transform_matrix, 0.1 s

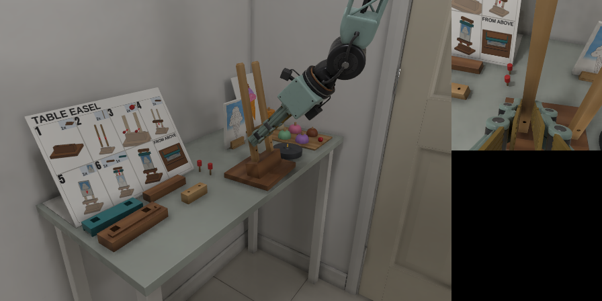R 759 -244 144, 68 4 -73, 6 -100 0, 17. Camera 254 526 486, 59 -71 -39, -78 -63 -2
matrix: 0.726 0.063 0.685 0.759 0.047 -0.998 0.042 -0.244 0.686 0.001 -0.727 0.144; gripper: 0.017

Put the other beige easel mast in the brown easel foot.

matrix: 0.731 0.064 0.679 0.757 0.047 -0.998 0.043 -0.244 0.680 0.001 -0.733 0.140; gripper: 0.000
